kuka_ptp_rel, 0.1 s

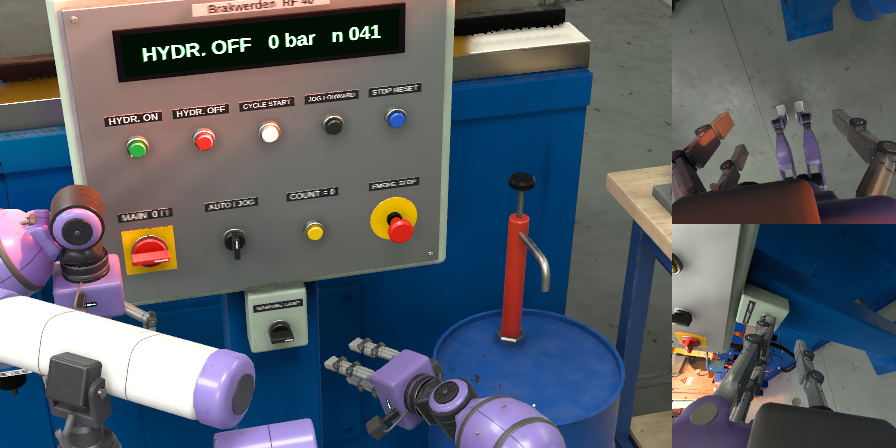R joints -13 76 30 116 139 -11 14, 569 -397 912, 87 41 -28, -17 -29 -94, 36. L joints 119 47 -47 110 102 -115 92, 488 -9 1048, 0 0 -100, 0 -100 0, 128. Torso joints 324. Camera -824 -76 2033, 84 -18 -51, -22 -98 -2

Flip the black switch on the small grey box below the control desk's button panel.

R: PTP_REL {A1 4.16, A2 -0.90, A3 -5.57, A4 1.42, A5 -0.40, A6 6.59, A7 0.11}
